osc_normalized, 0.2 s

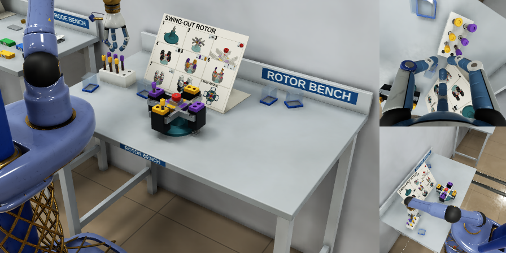R 542 153 172, 0 0 -100, 99 -12 0, 23, tips 0 -19 146, 17 10 147, -17 10 147. Base. Camera -783 -1144 943, 69 49 -53, 57 -82 -1

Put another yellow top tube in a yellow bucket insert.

[0.032, 0.065, -0.052, 0.004, 0.003, 0.004, 0.68, 0.000, 0.000, 0.000, 0.000, 0.000, 0.000, 0.000, 0.000, 0.000, 0.000, 0.000, 0.000]
